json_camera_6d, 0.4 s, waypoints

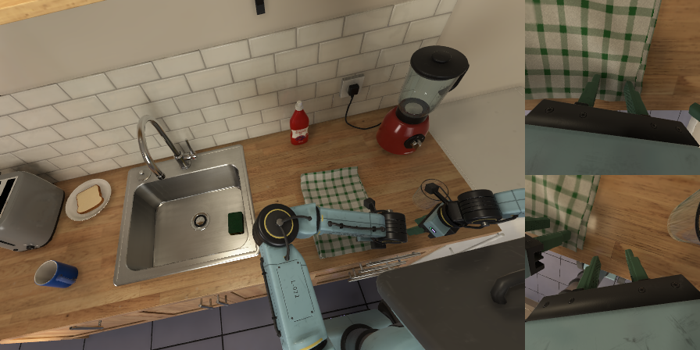R 483 163 772, -17 41 90, 78 -50 38, 45. L 346 202 809, 11 33 94, 99 -4 -10, 44. Camera 1773, -13 -52 -85
{"right": {"position": [0.483, 0.163, 0.772], "rotation": [-0.608, -0.759, 0.234, 0.775, -0.505, 0.380], "gripper": 0.045}, "left": {"position": [0.346, 0.202, 0.809], "rotation": [0.001, -0.942, 0.336, 0.994, -0.036, -0.105], "gripper": 0.044}}

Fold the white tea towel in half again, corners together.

{"right": {"position": [0.482, 0.162, 0.772], "rotation": [-0.608, -0.759, 0.233, 0.775, -0.505, 0.380], "gripper": 0.045}, "left": {"position": [0.347, 0.210, 0.821], "rotation": [-0.001, -0.942, 0.335, 0.994, -0.038, -0.104], "gripper": 0.044}}
